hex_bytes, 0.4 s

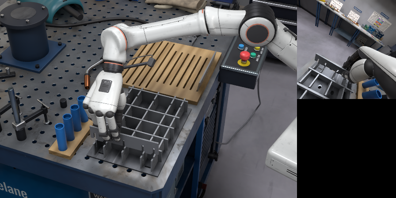R -104 1016 1070, 7 99 -8, -36 -5 -93, 0, tips 21 56 176, 33 76 179, 10 76 178, -14 61 79, -31 59 72. Base. Camera 1129, 0 63 77, 100 0 0

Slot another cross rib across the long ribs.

7F880283D800800800FFF800800800800800800800800800800800800800800800800800800
